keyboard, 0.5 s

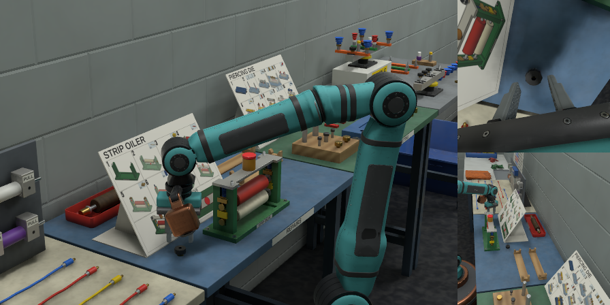R -124 852 1710, 0 100 0, 100 0 -4, 46. Base. Camera 1724, 0 34 94, 100 0 0

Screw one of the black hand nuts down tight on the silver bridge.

> f32
